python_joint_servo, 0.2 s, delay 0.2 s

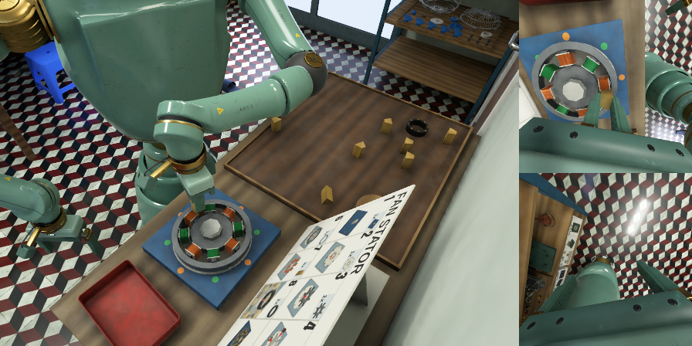R joints 70 70 -125 118 -155 54 -92, 250 -350 686, 0 0 -100, -49 -87 0, 108. L joints 79 3 -81 90 112 -121 37, 425 -54 905, 0 1 -100, -100 -3 0, 18. Torso joints 307. Base. Camera 863 -155 1491, -57 33 -75, 48 88 1
right.servo_j([1.216, 1.229, -2.184, 2.067, -2.707, 0.946, -1.603])
right.gripper.move(0.108)
left.servo_j([1.383, 0.048, -1.419, 1.565, 1.956, -2.106, 0.649])
left.gripper.move(0.018)
torso.move(0.307)
base.move(0.000, 0.000, 0.000)

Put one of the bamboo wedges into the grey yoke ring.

right.servo_j([1.219, 1.233, -2.184, 2.073, -2.709, 0.949, -1.605])
left.servo_j([1.350, 0.044, -1.408, 1.558, 1.926, -2.115, 0.644])
left.gripper.move(0.010)
torso.move(0.306)
